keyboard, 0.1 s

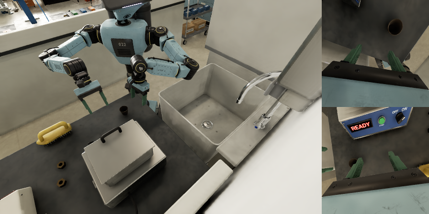R -318 562 482, 36 82 -45, -78 0 -62, 74. L -136 603 571, -13 98 -13, -75 -1 66, 76. Camera 1554, -2 76 65, 100 2 0

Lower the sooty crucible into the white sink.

R> a14 r3 s18 L> a20 s5 e1
